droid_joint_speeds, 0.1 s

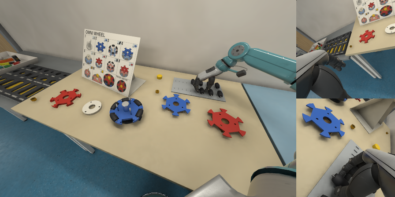R joints 94 83 -76 87 110 -73 -50, 489 -482 25, -9 -11 -99, 63 76 -14, 21, tips 15 28 125, 24 64 126, 7 63 126. L joints -60 82 135 120 105 -108 26, 331 438 268, 0 0 -100, -100 0 0, 96, tips 15 12 123, 21 -106 124, 4 -106 125. Torso joints 178. Base. Head -23 44. Camera 202 -31 383, 66 -27 -70, -38 -92 0

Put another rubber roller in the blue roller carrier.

[0.05, -0.01, 0.04, 0.01, -0.02, -0.08, 0.05, 0.95, 0.000, 0.015, -0.005, 0.000, 0.000, 0.000, 0.000, 0.000, 0.000, 0.00, 0.00, 0.00, 0.00, 0.00, 0.00, 0.00, 0.00, 0.000, 0.000, 0.000, 0.000, 0.000, 0.000, 0.000, 0.000, 0.000, 0.000, 0.000, 0.000, 0.00, 0.00, 0.00]
